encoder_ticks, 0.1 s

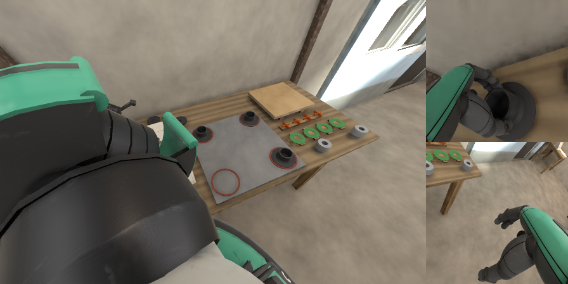R joints -24 120 26 111 94 -43 31, 512 -290 324, 0 0 -100, 98 18 0, 84, tips 15 -3 125, 24 96 126, 6 97 125, -10 40 66, -21 40 59. L joints 126 118 -146 45 65 -32 52, 22 870 21, 1 0 -100, 11 -99 0, 51, tips 15 -9 124, 24 -75 126, 6 -77 125, -10 -40 64, -21 -40 58. Torso joints 315. Base. Head 52 48. Camera 73 62 588, 37 53 -77, 79 -61 -5
1771,3409,2342,3307,3121,1559,2402,84,15,-3,125,24,96,126,6,97,125,-10,40,66,-21,40,59,3480,3395,391,2564,2788,1688,2644,51,15,-9,124,24,-75,126,6,-77,125,-10,-40,64,-21,-40,58,315,0,0,2048,2640,2595

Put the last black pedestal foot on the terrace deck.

1771,3408,2342,3307,3121,1558,2401,84,15,-3,124,24,97,126,6,97,125,-10,40,65,-21,40,59,3425,3399,444,2599,2785,1672,2655,36,18,-43,118,22,-58,122,6,-60,120,-10,-40,61,-21,-40,56,315,0,0,2048,2639,2594
